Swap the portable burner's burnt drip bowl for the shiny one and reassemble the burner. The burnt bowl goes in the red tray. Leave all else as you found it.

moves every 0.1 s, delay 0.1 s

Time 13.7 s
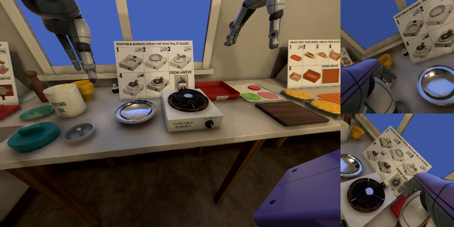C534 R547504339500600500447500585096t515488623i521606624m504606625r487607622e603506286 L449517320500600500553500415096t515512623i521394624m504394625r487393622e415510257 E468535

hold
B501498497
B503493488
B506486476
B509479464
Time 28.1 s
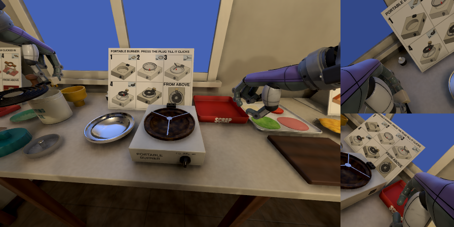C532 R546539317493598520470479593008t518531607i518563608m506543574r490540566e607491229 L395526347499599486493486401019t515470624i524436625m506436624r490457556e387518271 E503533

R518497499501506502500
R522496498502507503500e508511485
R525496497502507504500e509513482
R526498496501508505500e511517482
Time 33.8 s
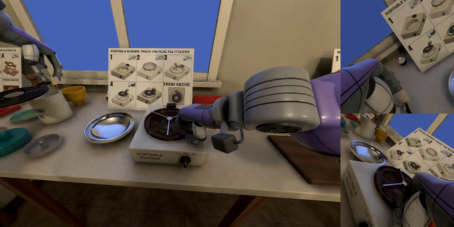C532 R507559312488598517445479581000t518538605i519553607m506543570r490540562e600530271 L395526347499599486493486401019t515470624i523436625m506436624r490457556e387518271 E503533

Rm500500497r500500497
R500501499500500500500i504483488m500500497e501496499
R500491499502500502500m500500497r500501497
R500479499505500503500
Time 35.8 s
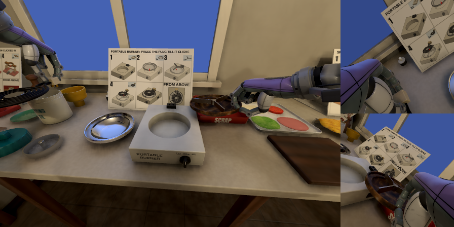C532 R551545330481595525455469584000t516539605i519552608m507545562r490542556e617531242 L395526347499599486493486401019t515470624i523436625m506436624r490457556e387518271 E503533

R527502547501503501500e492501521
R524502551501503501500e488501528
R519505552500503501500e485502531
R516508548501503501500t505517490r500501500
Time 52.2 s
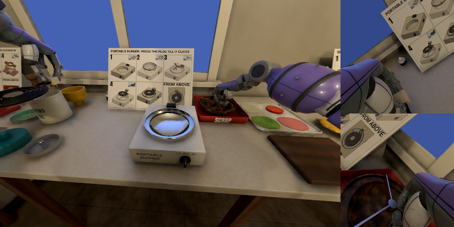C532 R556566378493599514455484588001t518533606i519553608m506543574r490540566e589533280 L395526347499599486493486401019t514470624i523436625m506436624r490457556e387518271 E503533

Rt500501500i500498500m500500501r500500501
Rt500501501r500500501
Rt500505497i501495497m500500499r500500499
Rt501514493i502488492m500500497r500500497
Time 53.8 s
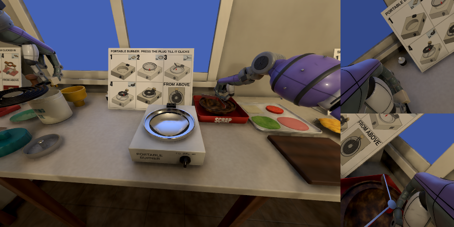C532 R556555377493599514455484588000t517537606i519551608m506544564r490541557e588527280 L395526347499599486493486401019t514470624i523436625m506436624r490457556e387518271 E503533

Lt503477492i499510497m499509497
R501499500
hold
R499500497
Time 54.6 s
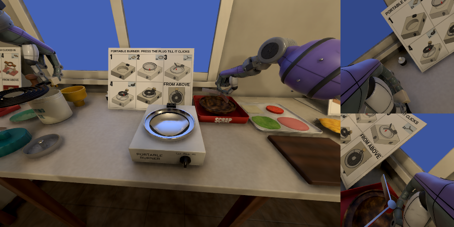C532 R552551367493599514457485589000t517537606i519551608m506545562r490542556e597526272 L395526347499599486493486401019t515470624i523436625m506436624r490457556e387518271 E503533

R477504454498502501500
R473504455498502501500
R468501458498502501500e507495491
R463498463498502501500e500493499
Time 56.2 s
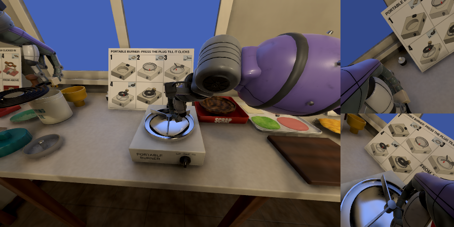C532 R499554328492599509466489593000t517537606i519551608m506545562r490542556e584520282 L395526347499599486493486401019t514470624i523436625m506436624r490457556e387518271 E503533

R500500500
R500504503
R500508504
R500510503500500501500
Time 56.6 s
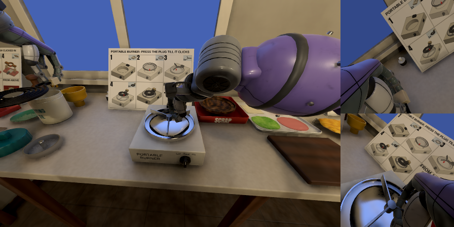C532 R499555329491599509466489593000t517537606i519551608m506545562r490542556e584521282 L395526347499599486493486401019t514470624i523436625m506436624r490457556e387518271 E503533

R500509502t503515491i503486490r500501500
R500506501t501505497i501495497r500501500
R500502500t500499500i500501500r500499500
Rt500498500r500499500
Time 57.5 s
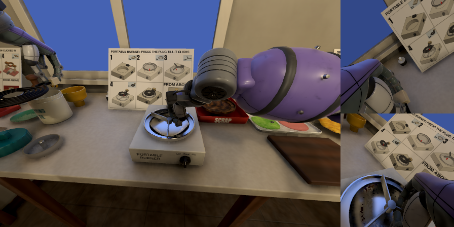C532 R499558330491599509466488593006t517531606i518559608m506544565r490542558e584522282 L395526347499599486493486401019t514470624i523436625m506436624r490457556e387518271 E503533

Rt500499500m500500506r500498506
Rm500500506r500499505
Rm500500502
Rm500500502r500500502
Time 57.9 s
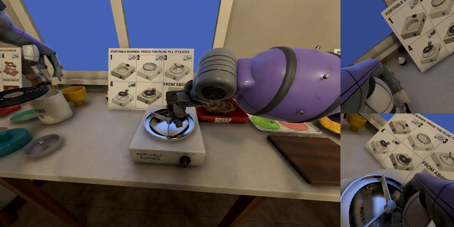C532 R499558330491599509466488593009t517530606i518564608m506544572r490540565e584522282 L395526347499599486493486401019t514470624i523436625m506436624r490457556e387518271 E503533

Rm500500502
Rm500500502
R501497500m500500502 L503500500
R506482498501500500500 L521503502
R513468496e508482490 L540506505499499500500
R528469491502501499500 L551505507
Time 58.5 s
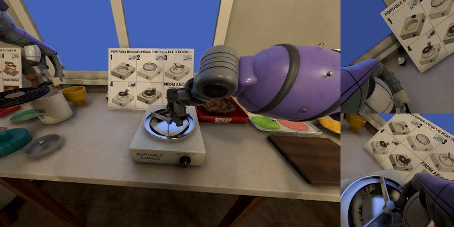C532 R500553329490599510466488593008t517530606i518564608m506544574r490540566e586519280 L401527348499599486493486401019t514470624i523436625m506436624r490457556e388519273 E503533

R542478488503502499500 L553503507499499501500
R550486486503501499500 L554505504
R553488485503501499500 L555506502
R554489484503501499500 L553507503t503477492i499511496m500509497
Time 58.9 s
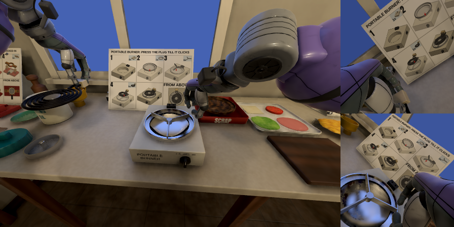C532 R517545325492599514467484593008t517530606i518564608m506544574r490540566e601519267 L423530350498599485495485401019t514470624i523436625m506436624r490457556e394520279 E503533

R554489483503501499500e534505453 L552507504499499500500e521497516
R554489483503502499500e531507451 L552507504
R548490485e524508456 L551506504
R530493490501501500500e513505472 L549505504499500500500
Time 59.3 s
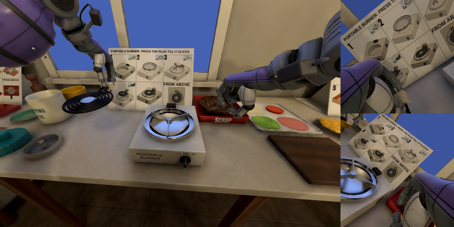C532 R540540317493598519469480593008t517530606i518564608m506544574r490540566e614522247 L445532351498599485496485401019t514471624i524437625m506436624r490457556e403518287 E503533

Re505500488 L548506504
L549505505499499500500
L552505505499499500500
L554505504
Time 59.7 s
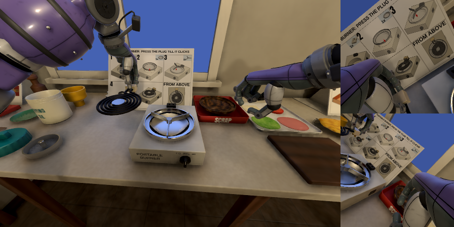C532 R545539316493598520470479593008t517530606i518564608m506544574r490540566e615522244 L469535354498599484497484401019t514471624i524437625m506436624r490457556e417517294 E503533

L553505503
R500500500 L551505503500499500500
L546507503e537494507
L536512502t504476492i498510497e527499505
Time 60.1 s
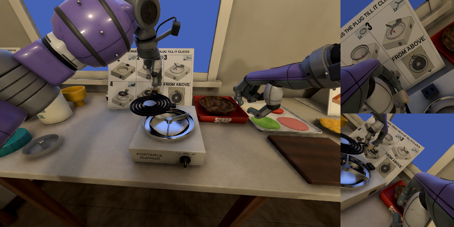C532 R545539316493598520470479593008t517530606i518564608m506544574r490540566e615522244 L487537355497599483498483401019t514471624i524437625m506436624r490457556e434516298 E503533

L525517501499500500500
L514519501499500500500
L507517501
L503511500
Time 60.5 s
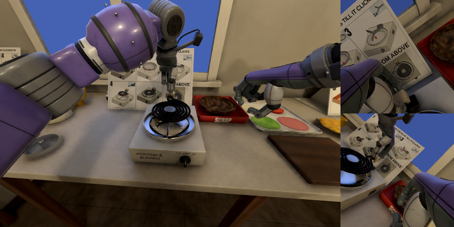C532 R545538316493598520470479593008t517530606i518564608m506544574r490540566e615522244 L497544355497598483498483402019t515471624i523436625m506436624r490457556e439519299 E503533

hold
hold
hold
hold
L499500499497504498500
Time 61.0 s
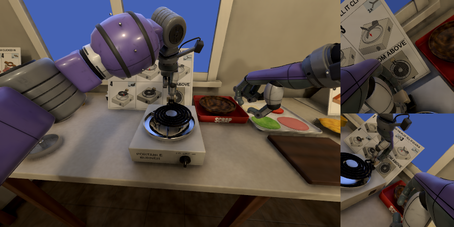C532 R545538316493598520470479593008t517530606i518564608m506544574r490540566e615522244 L497546355497599483498483401019t515471624i523436625m506436624r490457556e438519300 E503533

L499501499495507496500
L499506499495505497500
L500510500
L500507500
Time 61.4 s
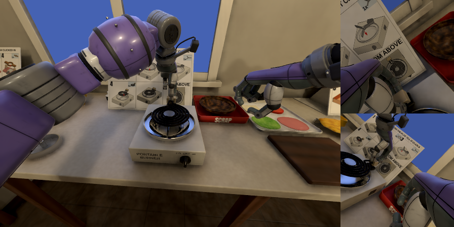C532 R545538316493598520470479593008t517530606i518564608m506544574r490540566e615522244 L497548355500598478491478403019t515471624i523436625m506436624r490457556e437522300 E503533

L500503500t501476491
hold
hold
L500504500500500500500
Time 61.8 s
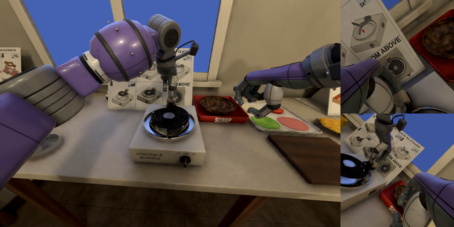C532 R545538316493598520470479593008t517530606i518564608m506544574r490540566e615522244 L497549355500598478491478403019t515471624i523436625m506436624r490457556e437522300 E503533

L501508500
hold
L500506501
hold
hold
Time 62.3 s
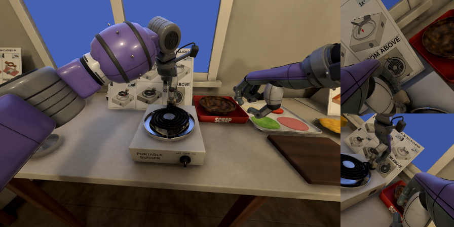C532 R545538316493598520470479593008t517530606i518564608m506544574r490540566e615522245 L497550355500598479491479403019t514471624i523437624m506437624r490457556e437523300 E503533

hold
L500501500
L501497500
hold
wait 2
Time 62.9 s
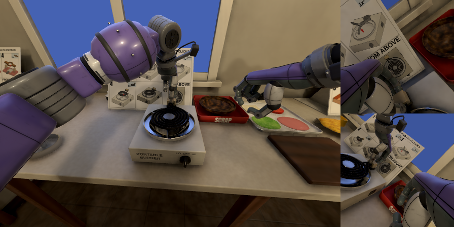C532 R545538316493598520470479593008t517530606i518564608m506544574r490540566e615522244 L497550355499598478491478403019t514471624i523437625m506437624r490457556e437523300 E503533

hold
L500498500
hold
L500498500500500500500
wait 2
L500499500
L500501500500500500500t502481494i499507498m500506498
Lt501493498i500503499m500502499
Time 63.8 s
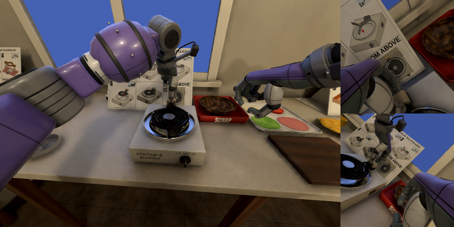C532 R545538316493598520470479593008t517530606i518564608m506544574r490540566e615522244 L497550355500598479491479403019t514471624i523437625m506437624r490457556e437523300 E503533

Lt500501500i500499500m500499500
Lt500501500i500499500m500499500
Lt500502500i500498500m500498500
Lt500502500i500497500m500497500
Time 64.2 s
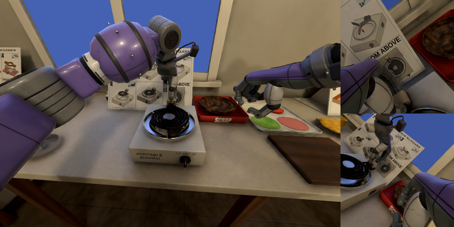C532 R545538316493598520470479593008t517530606i518564608m506544574r490540566e615522244 L497550355500598479491479403024t514474625i523435625m506435624r490457556e437523300 E503533

Lt500506499i500494500m500494500r500501502
Lt500505500i500494501r500501505
Lm500496501r500501505
Lt501501500r500501505
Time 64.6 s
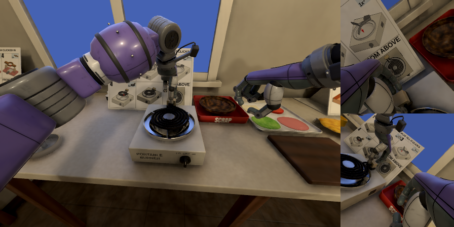C532 R545538316493598520470479593008t517530606i518564608m506544574r490540566e615522244 L497550355499598479491479403035t514479624i523429626m506429625r490458560e437523300 E503533

L500497500r500501505
L499481499r500501505
L495465496
Re500500500 L484460488e489477494
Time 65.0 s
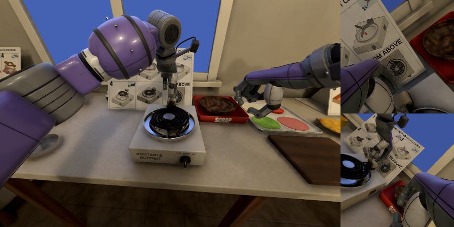C532 R545538316493598520470479593008t517530606i518564608m506544574r490540566e615522244 L496542354500598479491479403036t515479624i523428626m506428625r490460566e438519299 E503533

L471467480
L461474475
L457479471e455490485
L458483470e453484479
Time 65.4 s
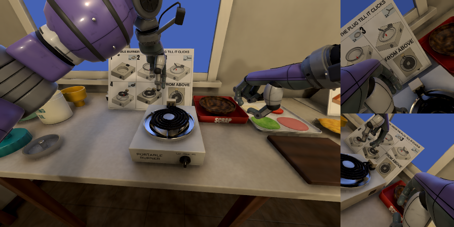C532 R545539316493598520470479593008t517530606i518564608m506544574r490540566e615522244 L482531344500598480491480403036t515479624i523428626m506428625r490460566e423514295 E503533

L458485469e455483476
L458486469
L460487471
L474492481
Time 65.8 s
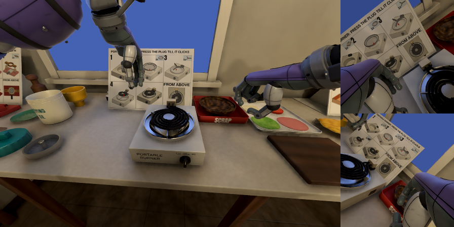C532 R545539316493598520470479593008t517530606i518564608m506544574r490540566e615522244 L465525332500598480491480402036t515479624i523428626m506428625r490460566e405510285 E503533

L491497493
L500500500
hold
hold
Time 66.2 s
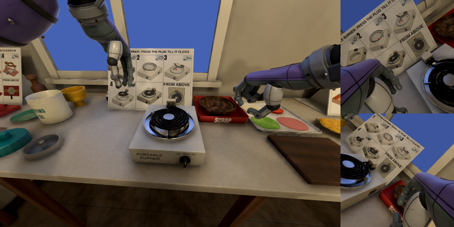C532 R545539316493598520470479593008t517530606i518564608m506544574r490540566e615522244 L462524330500598479491479403036t515479624i523428626m506428625r490460566e404510284 E503533

hold
hold
hold
hold
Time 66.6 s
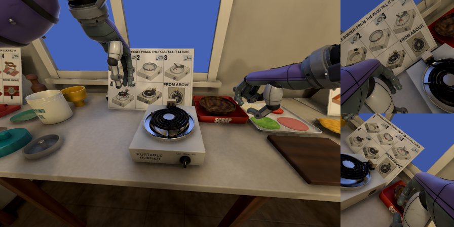C532 R545539316493598520470479593008t517530606i518564608m506544574r490540566e615522244 L462524330499598479491479403036t515479624i523428626m506428625r490460566e404510284 E503533

hold
hold
hold
hold
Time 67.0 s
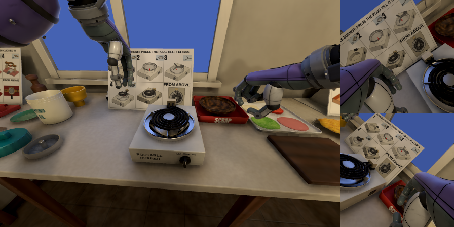C532 R545539316493598520470479593008t517530606i518564608m506544574r490540566e615522244 L462524330499598479491479403036t515479624i523428626m506428625r490460566e404510284 E503533

done
